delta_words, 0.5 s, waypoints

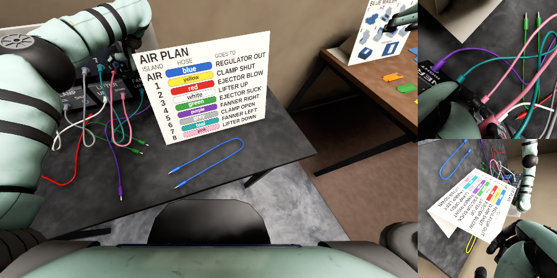R 390 142 341, 7 77 64, -100 8 0, 12, tips 14 22 91, 14 57 91, 5 37 62. L -334 309 439, -90 27 -33, -27 -96 -5, 3, tips 15 -27 90, 15 -48 91, 6 -38 52. Base. Head 0 52. Camera 480, 0 87 49, 100 0 0

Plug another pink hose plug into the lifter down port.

R left 1 up 1 near 1 tipright 1 open 1t500500500i500500500m500500500 L away 4 tipaway 0 close 3t501494497i501506497m500501501 B500500500
